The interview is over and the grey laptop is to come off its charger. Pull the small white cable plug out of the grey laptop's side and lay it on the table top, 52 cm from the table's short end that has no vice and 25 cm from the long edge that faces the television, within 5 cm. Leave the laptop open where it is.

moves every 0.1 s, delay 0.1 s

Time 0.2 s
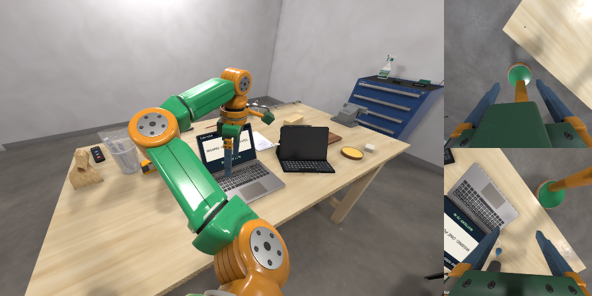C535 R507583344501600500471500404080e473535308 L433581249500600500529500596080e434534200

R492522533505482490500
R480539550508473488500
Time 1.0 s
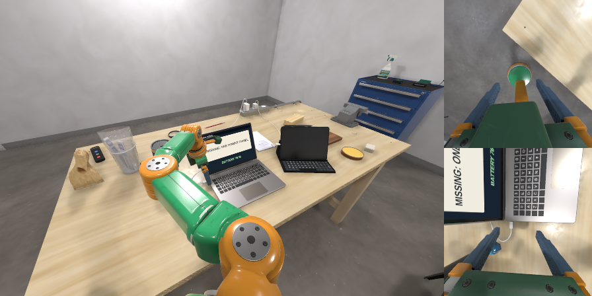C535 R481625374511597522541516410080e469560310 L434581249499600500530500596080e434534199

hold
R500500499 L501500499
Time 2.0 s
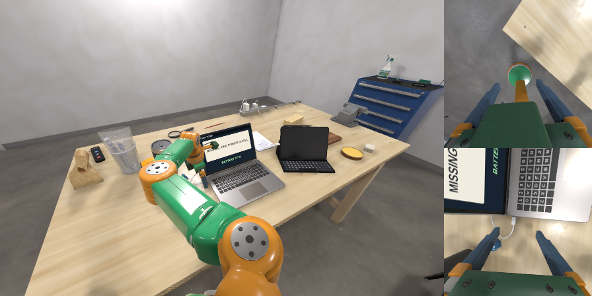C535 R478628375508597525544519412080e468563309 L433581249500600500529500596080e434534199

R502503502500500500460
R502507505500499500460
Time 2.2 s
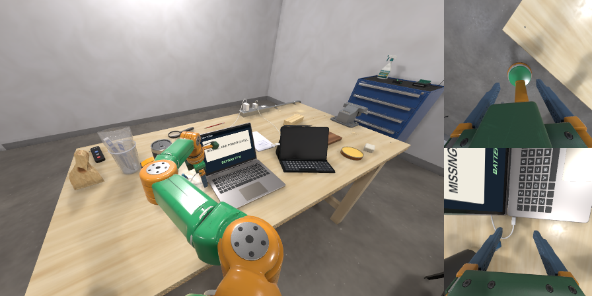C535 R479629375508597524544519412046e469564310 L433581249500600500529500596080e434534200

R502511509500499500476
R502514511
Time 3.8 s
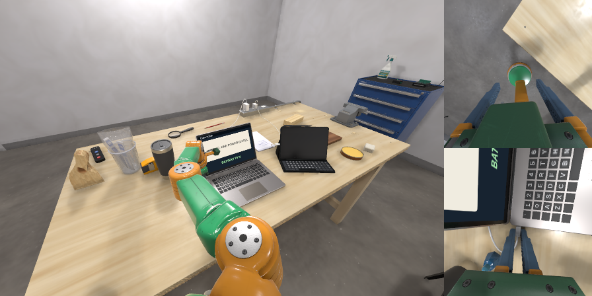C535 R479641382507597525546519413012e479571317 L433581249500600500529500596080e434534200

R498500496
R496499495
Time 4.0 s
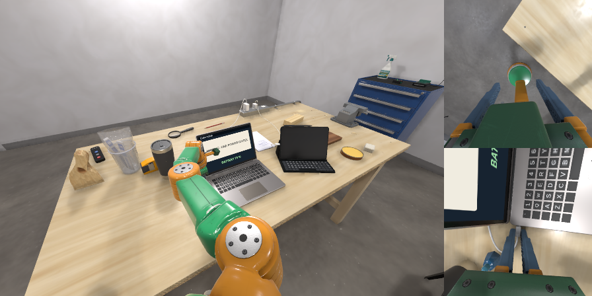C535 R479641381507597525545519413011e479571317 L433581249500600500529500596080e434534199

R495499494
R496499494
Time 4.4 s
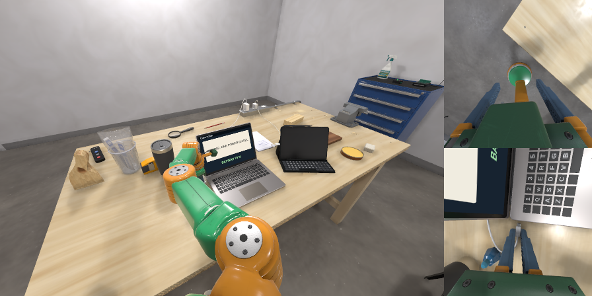C535 R477641380507597525545519413011e477571315 L433581249500600500529500596080e434534199

hold
hold
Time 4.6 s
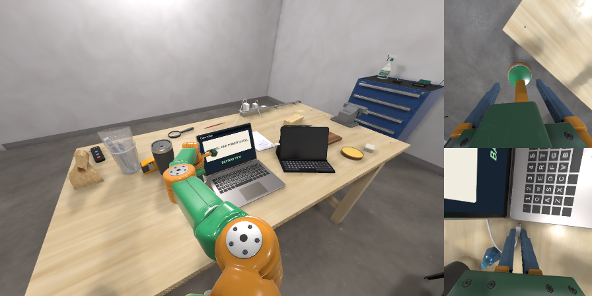C535 R477641380507597524545519413011e477571315 L433581249500600500529500596080e434534199

hold
hold
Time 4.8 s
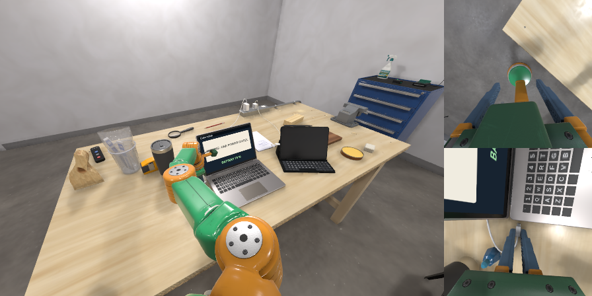C535 R477641380507597524545519413011e477571315 L433581249500600500530500596080e434534199

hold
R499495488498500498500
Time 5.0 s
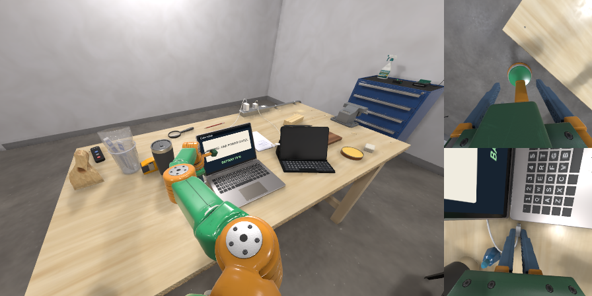C535 R477641380507597524545519413011e477571315 L433581249500600500529500596080e434534199

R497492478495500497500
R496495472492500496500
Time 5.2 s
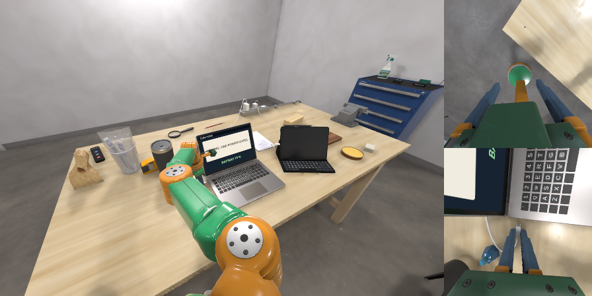C535 R476639376509597521546515412012e473569312 L433581249500600500529500596080e434534199

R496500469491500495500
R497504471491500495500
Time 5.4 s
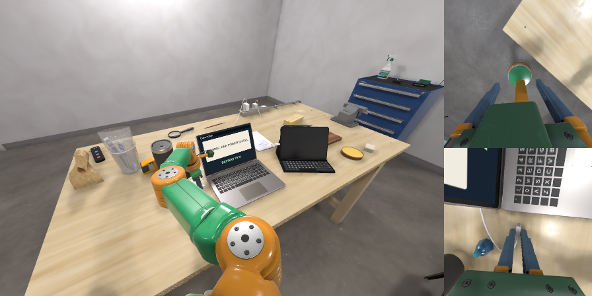C535 R475639371512598517546510412013e472569312 L433581249500600500529500596080e434534199

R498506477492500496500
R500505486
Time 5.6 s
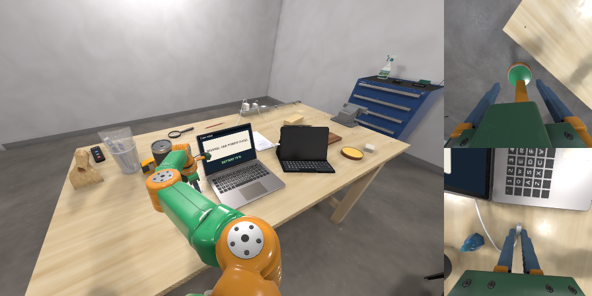C535 R475640366515598511547503412014e470569310 L434581249500600500529500596080e434534200

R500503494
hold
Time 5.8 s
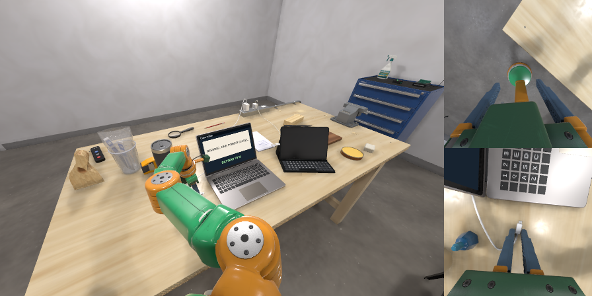C535 R474641364516598509547500411014e470570309 L434581249500600500529500596080e434534199

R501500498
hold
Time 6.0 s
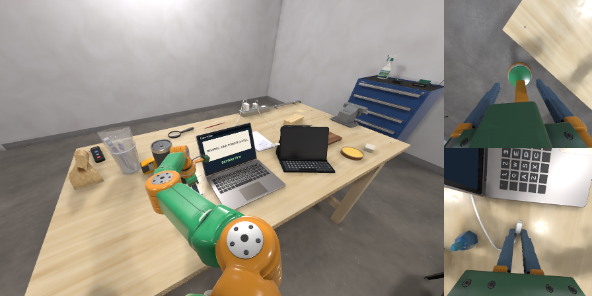C535 R474642364516598508546500411012e470570309 L433581249500600500529500596080e434534200

hold
hold
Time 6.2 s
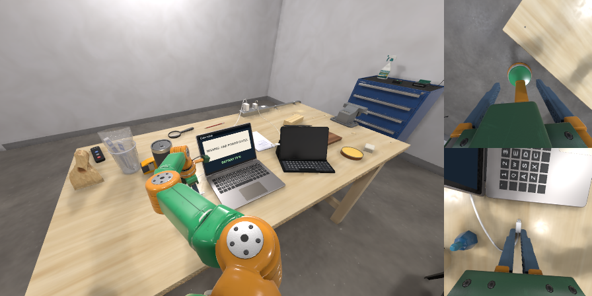C535 R474642364516598508546500411011e470570309 L433581249500600500529500596080e434534200

hold
R501500499500500500540
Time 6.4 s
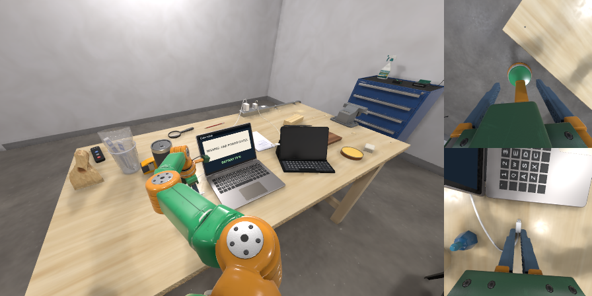C535 R474642364516598508546500411011e470570309 L433581249500600500529500596080e434534200

R501500499500500500540
R501500498500500500540
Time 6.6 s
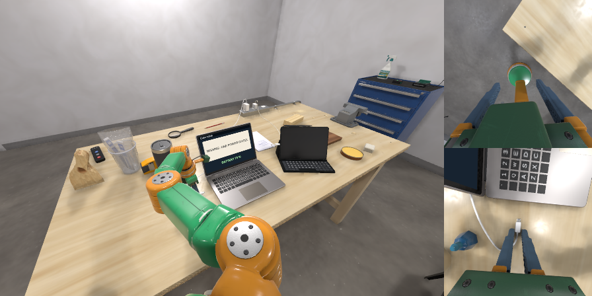C535 R474642364516598508546500411038e470570310 L433581249500600500529500596080e434534200

R501500498500500500526
hold
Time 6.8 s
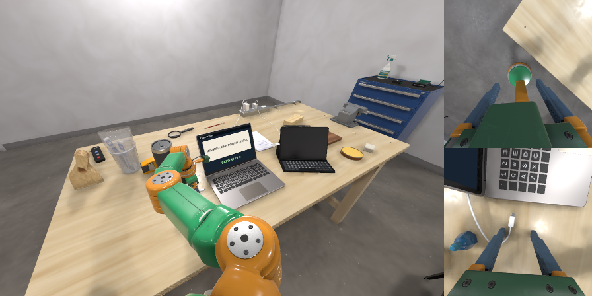C535 R474642364516598508546500411063e470570310 L433581250500600500529500596080e434534200

hold
R501499499
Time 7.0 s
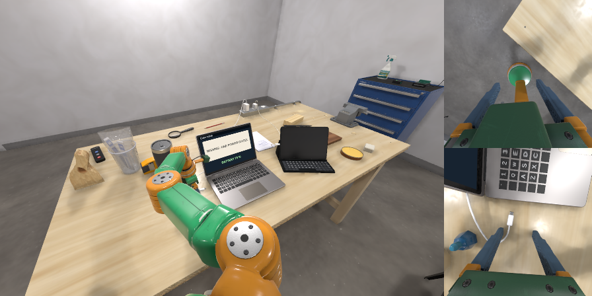C535 R474642364516598508547500411063e470570310 L433581250500600500529500596080e434534200

R501495499
R501489498
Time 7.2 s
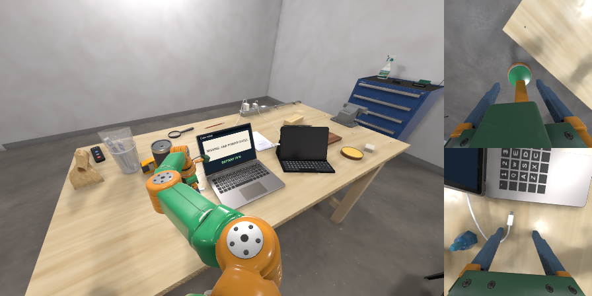C535 R474641364516598508546500411064e470570309 L433581250500600500530500596080e434534200

R501480496
R502471496
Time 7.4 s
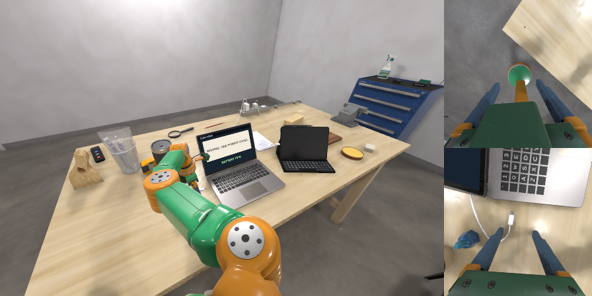C535 R474637363516598508547500411064e468568308 L433581249500600500529500596080e434534199

R503465496
R504464496
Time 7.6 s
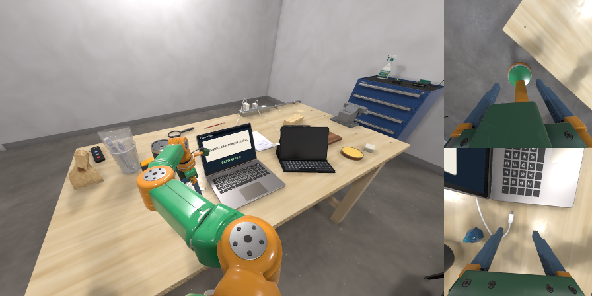C535 R475629363516598508547500411064e466563307 L434581249500600500529500596080e434534199

R504468495
R504475495
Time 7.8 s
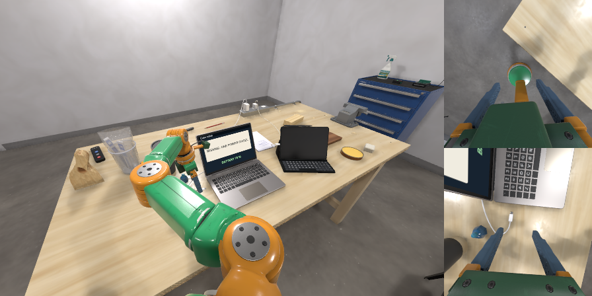C535 R475623363516598509547500411064e466561307 L434581249500600500529500596080e434534200

R503486496
hold
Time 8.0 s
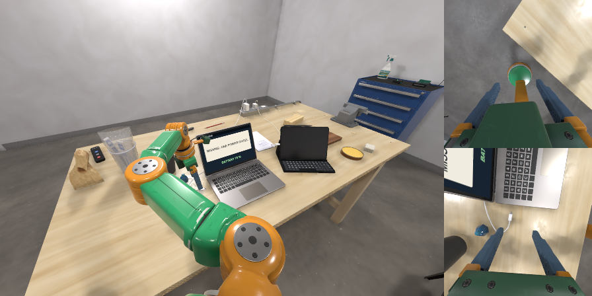C535 R475619362516598508547500411064e465558306 L434581249500600500529500596080e434534200

hold
R502500499
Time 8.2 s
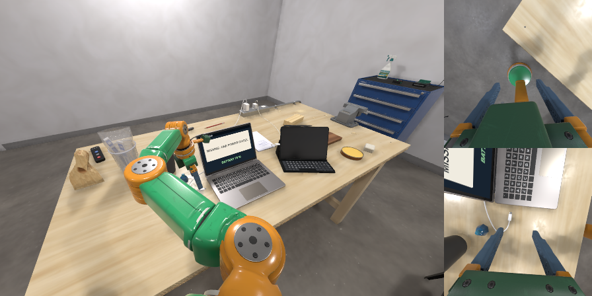C535 R476618362516598508547500411064e465558306 L434581249500600500529500596080e434534200

hold
hold
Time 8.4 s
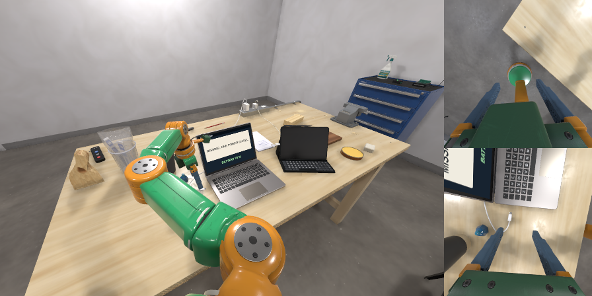C535 R476619362516598508546500411064e465558306 L434581249500600500529500596080e434534199

hold
hold
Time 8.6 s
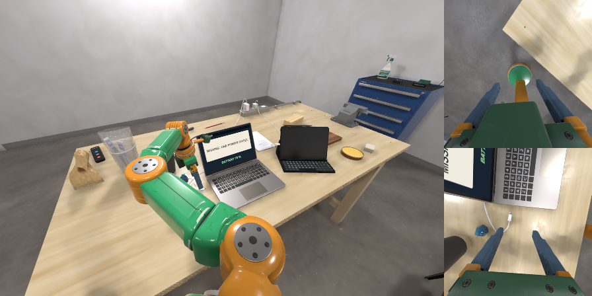C535 R476619362516598508546499411064e465558306 L434581249500600500529500596080e434534199

hold
hold
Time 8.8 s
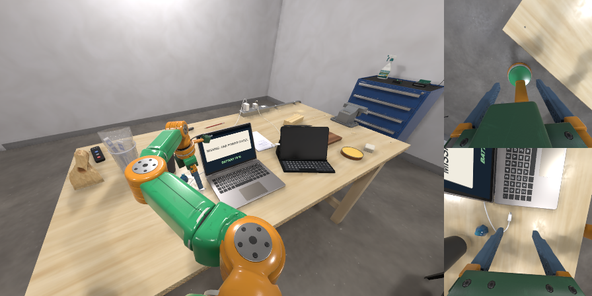C535 R476619362516598508546500411064e465558306 L433581249500600500529500596080e434534199

hold
hold
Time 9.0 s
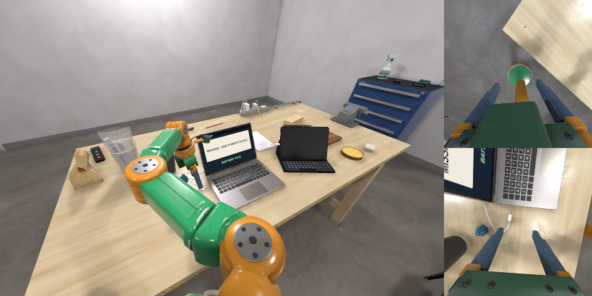C535 R476619362516598508546499411064e465558306 L434581249500600500529500596080e434534199

hold
hold
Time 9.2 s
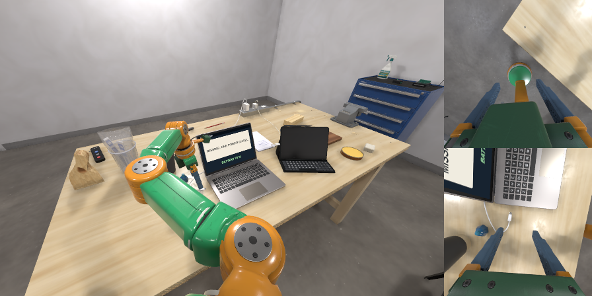C535 R476619362516598508546499411064e465558306 L434581249500600500529500596080e434534199

hold
hold
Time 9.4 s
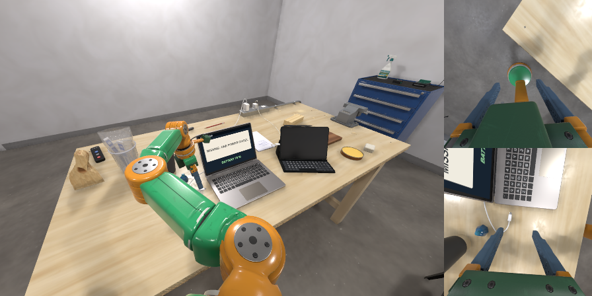C535 R476619362516598508546500411064e465558306 L434581249500600500529500596080e434534199

done
